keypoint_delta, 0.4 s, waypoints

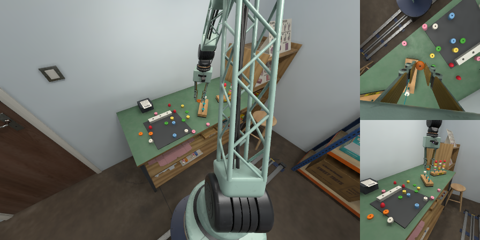R 153 573 786, 0 100 -1, -98 0 22, 32. Camera 785, 0 72 69, 100 0 0

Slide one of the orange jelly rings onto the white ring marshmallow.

R566474641494500502507500499
